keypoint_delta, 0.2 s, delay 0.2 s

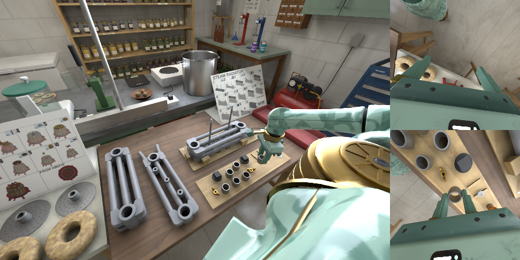R 293 516 422, -1 100 0, -7 0 100, 32. L -435 290 -220, 1 100 0, -69 1 -73, 110. Base. Head -46 40. Camera 579, 0 65 76, 100 0 0

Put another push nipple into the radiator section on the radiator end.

R485455572495499509504499489 L500500500 B500500500
